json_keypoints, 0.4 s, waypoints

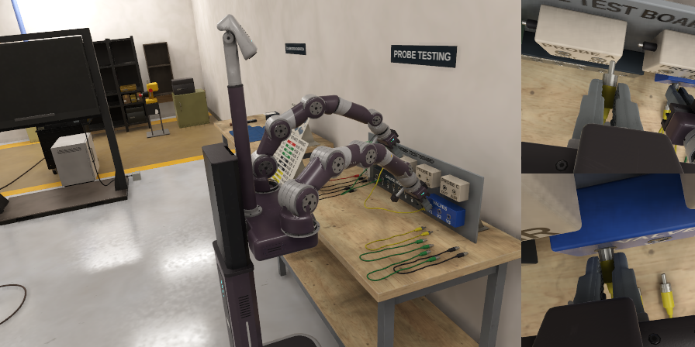R 694 -27 93, 55 0 -84, 0 -100 0, 13. L 665 138 280, 55 0 -84, 0 -100 0, 13. Base. Camera -334 -1244 867, 24 90 -35, 95 -29 -10
{"right": {"points": [627.8, -26.7, 193.4, 693.6, -10.3, 93.0, 693.5, -43.7, 93.0]}, "left": {"points": [599.7, 138.2, 380.9, 665.2, 121.0, 280.4, 665.3, 154.4, 280.3]}, "base": [0.0, 0.0, 0.000]}

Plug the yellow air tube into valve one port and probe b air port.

{"right": {"points": [626.6, -27.0, 193.1, 692.5, -3.4, 92.7, 692.3, -51.9, 92.9]}, "left": {"points": [598.4, 137.9, 381.8, 664.1, 127.4, 281.4, 664.1, 147.4, 281.3]}, "base": [-0.2, 0.0, 0.000]}
